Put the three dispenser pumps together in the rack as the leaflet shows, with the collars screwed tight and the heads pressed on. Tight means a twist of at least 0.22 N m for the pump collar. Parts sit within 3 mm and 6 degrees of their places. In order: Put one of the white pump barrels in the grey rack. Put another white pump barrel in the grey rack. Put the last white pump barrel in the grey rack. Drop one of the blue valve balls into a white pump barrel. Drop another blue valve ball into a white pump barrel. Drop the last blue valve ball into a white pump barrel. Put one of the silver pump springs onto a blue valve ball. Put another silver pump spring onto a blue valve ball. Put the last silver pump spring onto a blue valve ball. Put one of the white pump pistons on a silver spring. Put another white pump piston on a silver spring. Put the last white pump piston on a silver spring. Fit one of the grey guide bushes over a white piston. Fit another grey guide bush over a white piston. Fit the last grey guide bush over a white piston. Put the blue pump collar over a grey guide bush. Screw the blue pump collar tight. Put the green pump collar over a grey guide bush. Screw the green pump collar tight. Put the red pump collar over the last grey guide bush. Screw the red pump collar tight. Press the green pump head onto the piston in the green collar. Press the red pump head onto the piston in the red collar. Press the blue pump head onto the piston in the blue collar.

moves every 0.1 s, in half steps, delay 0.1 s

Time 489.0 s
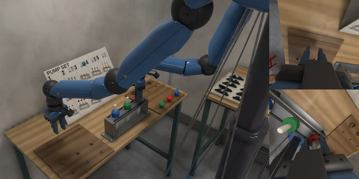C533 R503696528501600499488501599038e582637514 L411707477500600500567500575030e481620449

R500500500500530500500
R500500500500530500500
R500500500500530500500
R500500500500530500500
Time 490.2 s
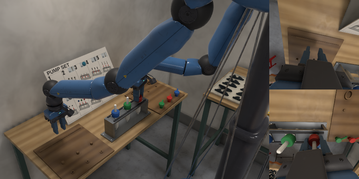C533 R503696528501600500555500584038e582637514 L411707477500600500567500575030e481620449

R500500500500528500500
hold
R500500500500504500500
hold
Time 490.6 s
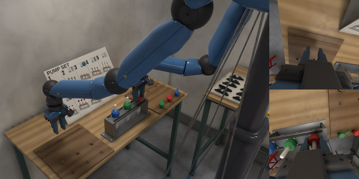C533 R503696528501600499567500574038e582637514 L411707477500600500567500575030e481620449

hold
R500500500500508500500
R500500500499536498500
R500500500499562498500
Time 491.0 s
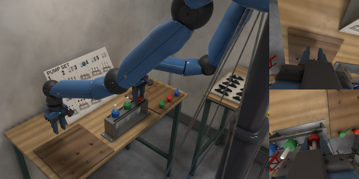C533 R503696528501600499576500565038e582637514 L411707477500600500567500575030e481620449

R500500500500572500500
R500500500500574500496
R502500499500574500500
R500500500500490500500
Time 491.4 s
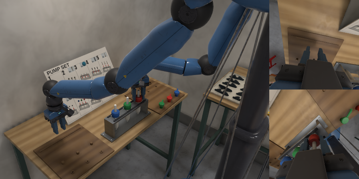C533 R503696528501600498599499517039e582637514 L411707477500600500567500575030e481620449

R500500500500458500496
hold
hold
hold
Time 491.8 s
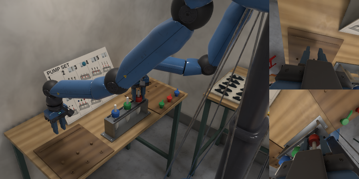C533 R503696528501600499594499534038e582637514 L411707477500600500567500575030e481620449

R500500500500500500519
hold
hold
hold
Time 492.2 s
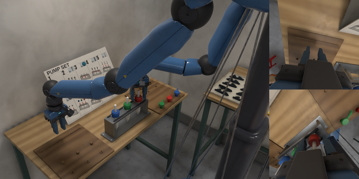C533 R503696528501600499594499534057e581637514 L411707477500600500567500575030e481620449

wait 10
R502498499500488500500
R502498499500464500500
R502500499500446500500
R500500500500440500500
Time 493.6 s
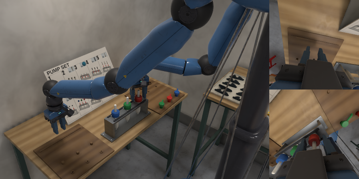C533 R503696528501600499586499550057e581637514 L411707477500600500567500575030e481620449

R500500500500440503500
R500500500500440503500
R501500502500440500500
R500498500500440500500
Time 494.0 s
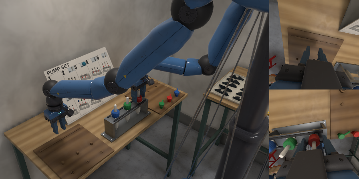C533 R503696528501600499555500584057e582637514 L411707477500600500567500575030e481620449

R502498499500440500500
R502500499500450500500
R500500500500474500500
hold
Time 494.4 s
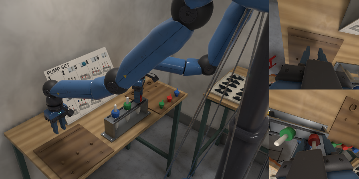C533 R503696528501600499518501598057e582637514 L411707477500600500567500575030e481620449

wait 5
R500500500500500500496
hold
hold
hold
hold
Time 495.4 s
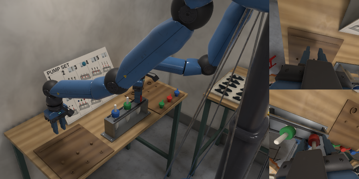C533 R503696528501600499517500598057e581637514 L411707477500600500567500575030e481620449

hold
R502500499500500500506
R502500499500500500506
R500498500500500500506
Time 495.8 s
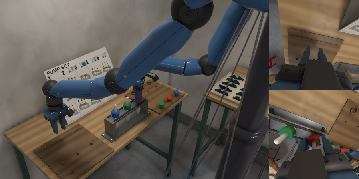C533 R503696528501600499517501598049e582637514 L411707477500600500567500575030e481620449

R500498500500500500506
R500500500500500500506
R500500500500500500506
R500500500500500500506
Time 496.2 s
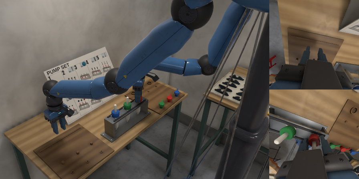C533 R503696528501600499517501598041e581637514 L411707477500600500567500575030e481620449

R500500500500500500506
R500500500500500500506
R500500500500500500506
hold
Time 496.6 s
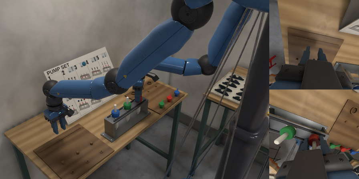C533 R503696528501600499517501598038e581637514 L411707477500600500567500575030e481620449

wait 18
R500500500500504500500
R500500500500514500500
R502500499500520500500
R502500499500520500500
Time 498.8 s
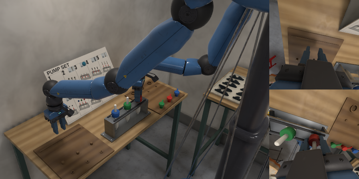C533 R503696528501600499526501597038e582637514 L411707477500600500567500575030e481620449

R500500500500522500500
R500500500500522500500
R500500500500518500500
R500500500500514500506
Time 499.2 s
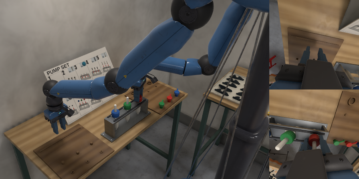C533 R503696528501600499540500592037e582637514 L411707477500600500567500575030e481620449

R500500500500510500500
R501500502500508500500
R501500502500508500500
R500500500500508500500
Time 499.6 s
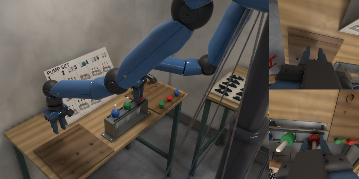C533 R503696528501600499545500589037e582637514 L411707477500600500567500575030e481620449

R500500500500508500500
R500500500500498500500
hold
hold
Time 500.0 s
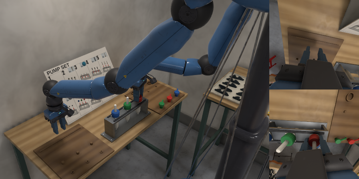C533 R503696528501600499545500589037e582637514 L411707477500600500567500575030e481620449

hold
hold
R500500500500500500521
hold
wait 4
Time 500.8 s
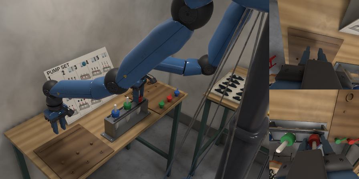C533 R503696528501600499545500589058e582637514 L411707477500600500567500575030e481620449

hold
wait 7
R503492500500496500500
R503482500500488500500
R500474500500482500500
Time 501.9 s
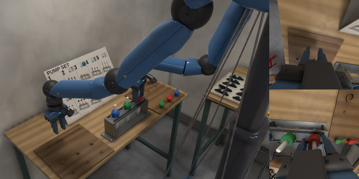C533 R503695528501600499543500590058e582637514 L411707477500600500567500575030e481620449

R500468500500476500500
R500460500500470500500
R500452500500466500500
R501450502501466502500
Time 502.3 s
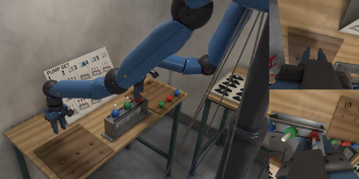C533 R503687528501600500524500597058e581637514 L411707477500600500567500575030e481620449

R505456506500464500500
R517474517500464500500
R527492527500464500490
R536500533500464500500
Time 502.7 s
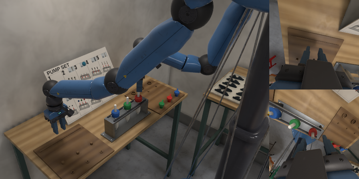C533 R506680531500600500497500600058e583637515 L411707477500600500567500575030e481620449

R538500534500466500500
R539502533500466500500
R538504532502464499500
R539514523502464499500
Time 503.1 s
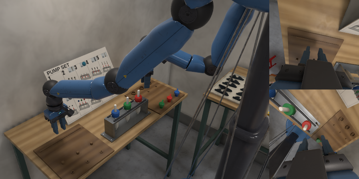C533 R514680538500600500470500595048e589638515 L411707477500600500567500575030e481620449

R538524514500464500500
R538530512500464500500
R540530510502464499500
R540530510502466499500
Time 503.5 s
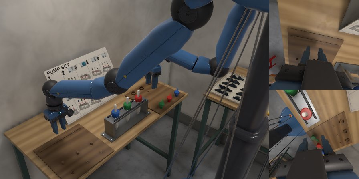C533 R523685542500600500445500583048e597639513 L411707477500600500567500575030e481620449

R539530509500466500500
R539530509500464500500
R539530509500464500500
R538530507500464500500
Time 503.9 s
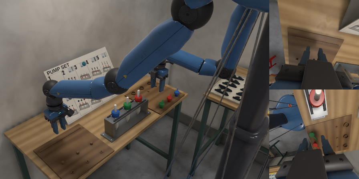C533 R531692544501600500424500565048e604640510 L411707477500600500567500575030e481620449

R535532507500464500500
R522538506501464502500
R511546502500466500500
R503548500500470500500
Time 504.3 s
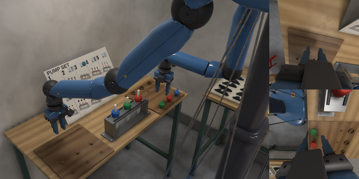C533 R537700545500600500409500542048e608640508 L411707477500600500567500575030e481620449

R500548500500474500500
R498550501501484502500
R498550501501494502500
R500544500
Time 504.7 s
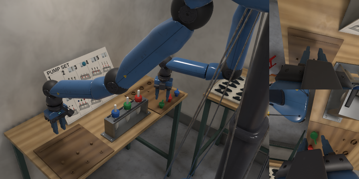C533 R537712546500600500404500527048e606640509 L411707477500600500567500575030e481620449

R500536500
R500526500
R500516500
R502508499
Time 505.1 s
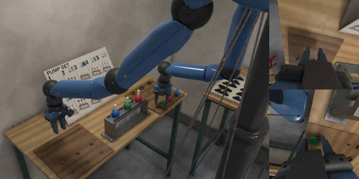C533 R537719546500600500404500527048e605640509 L411707477500600500567500575030e481620449

hold
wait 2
R500500500500500500477
R502500499
hold
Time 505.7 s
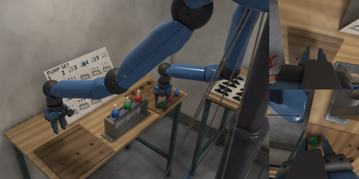C533 R537720545500600500404500527048e605640509 L411707477500600500567500575030e481620449

hold
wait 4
R500498500500500500490
hold
hold
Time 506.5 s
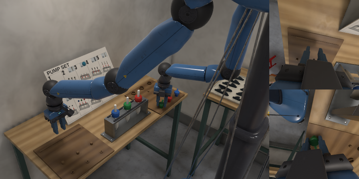C533 R538720545500600500404500527031e606640509 L411707477500600500567500575030e481620449

hold
hold
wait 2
R500486500
R500470500
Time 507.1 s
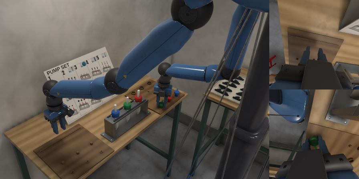C533 R538719545500600500404500527030e606640509 L411707477500600500567500575030e481620449

R500454500
R500442500
R494434499499508498500
R486436498499520498500
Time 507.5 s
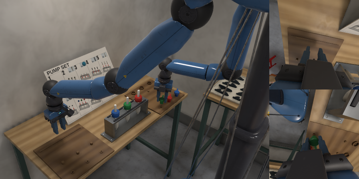C533 R537708545500600500404500528030e607640508 L411707477500600500567500575030e481620449

R476448495500528500500
R474460494500532500500
R472462496499536498500
R469460498500536500500
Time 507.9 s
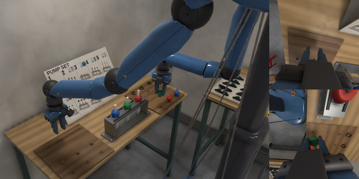C533 R532697544500600500412500548030e603640510 L411707477500600500567500575030e481620449

R470462497500536500500
R473464497500536500500
R473464497500536500500
R472464496500536500500
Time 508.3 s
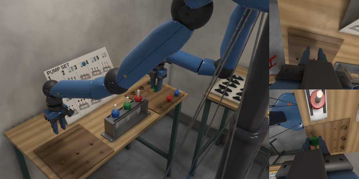C533 R526689544500600501429500571030e598639513 L411707477500600500567500575030e481620449

R471466494500536500500
R468468494500536500500
R462474488499534498500
R458480483497534500500
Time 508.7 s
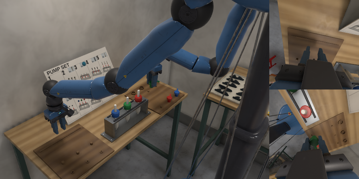C533 R519682542500600501452500587030e591639515 L411707477500600500567500575030e481620449

R457484485498536501500
R458486486500536500500
R459486485500536500500
R458486483500536500500
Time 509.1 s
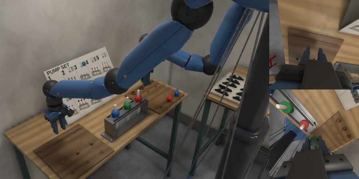C533 R509678539501600500477500597030e583637517 L411707477500600500567500575030e481620449

R459488481501536502500
R462492476501536502500
R468494469498536501500
R470496465498536501500
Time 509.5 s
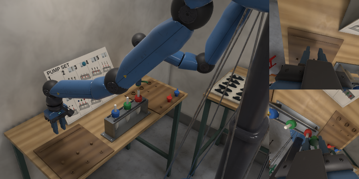C533 R501676534501600500505500600030e576635516 L411707477500600500567500575030e481620449

R470500462500534500500
R470500462500534500500
R473500460500536500500
R479498458500536500500
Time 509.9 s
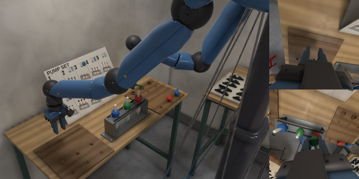C533 R494676526501600500532500595030e571633515 L411707477500600500567500575030e481620449

R486498461498532501500
R488498464498530501500
R489498468500526500500
R490500473500522500500
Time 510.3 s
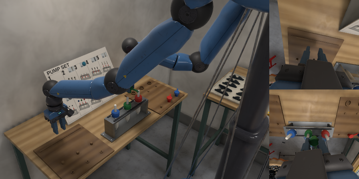C533 R491676518500600500554500584030e569633512 L411707477500600500567500575030e481620449

R493500478500518500500
R496500481500514500500
R498506484500510500500
R500510490498508501500
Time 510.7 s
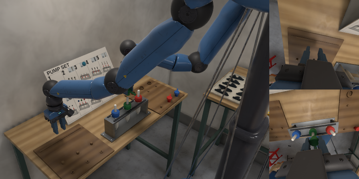C533 R489676513500600500564500577030e568632511 L411707477500600500567500575030e481620449

hold
R500502500
hold
hold
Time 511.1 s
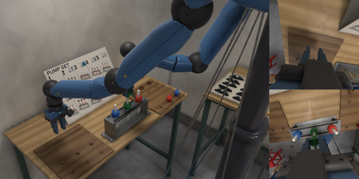C533 R489678512500600499566501575030e568632511 L411707477500600500567500575030e481620449

hold
R500500500502500499500
R500502500
R503504500
R503506500
